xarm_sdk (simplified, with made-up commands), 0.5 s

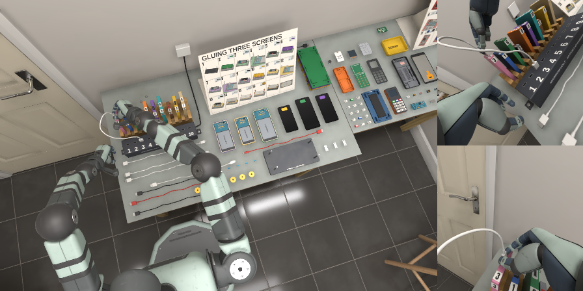R 703 80 188, 6 66 -75, 100 -1 7, 1, tips 13 30 104, 13 50 105, 6 38 52, -8 36 47. L 570 141 93, -3 -13 -99, -98 21 0, 13, tips 12 -22 104, 13 -57 106, 5 -36 62, -8 -34 56. Base. Camera 200 -170 1253, 25 -9 -96, -28 -96 2
right.set_servo_cartesian([703.1, 80.3, 187.5, 174.8, -41.5, 92.7])
right.set_gripper_position(12)
right.move_thumb(13.1, 30.5, 104.0)
right.move_index(13.1, 50.2, 105.0)
right.move_middle(5.8, 38.1, 52.2)
right.move_ring(-8.4, 36.2, 46.7)
left.set_servo_cartesian([570.1, 141.5, 93.2, 179.9, -7.9, -101.9])
left.set_gripper_position(132)
left.move_thumb(12.0, -21.6, 104.0)
left.move_index(12.6, -57.2, 105.7)
left.move_middle(5.2, -36.2, 62.4)
left.move_ring(-8.1, -33.9, 55.8)
base.move(0.0, 0.0, 0.0)

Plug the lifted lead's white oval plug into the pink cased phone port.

right.set_servo_cartesian([703.5, 80.6, 187.8, 174.9, -41.6, 92.6])
right.set_gripper_position(5)
right.move_thumb(14.0, 40.5, 101.0)
right.move_index(15.1, 39.3, 101.0)
right.move_middle(5.7, 38.2, 52.1)
right.move_ring(-9.1, 36.3, 46.6)
left.set_servo_cartesian([570.3, 141.3, 93.1, 179.9, -7.9, -101.9])
left.move_thumb(12.1, -21.6, 104.0)
left.move_index(12.0, -56.7, 105.6)
left.move_middle(5.1, -36.3, 62.7)
left.move_ring(-8.1, -33.9, 55.0)
